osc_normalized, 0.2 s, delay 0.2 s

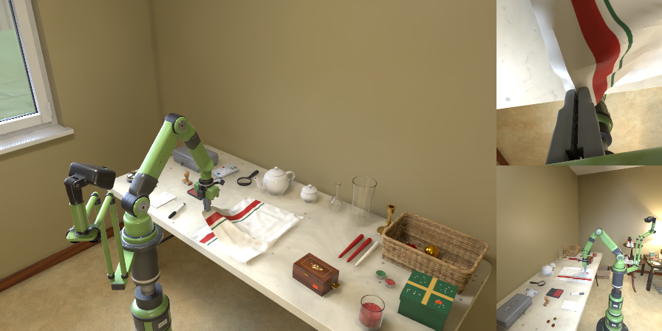R 240 270 121, 0 0 -100, 77 -64 0, 2. Camera 363 -1301 1153, 3 89 -45, 100 -4 0

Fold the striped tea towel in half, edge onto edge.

[-0.076, -0.005, -0.151, -0.016, -0.004, -0.001, 0.97]
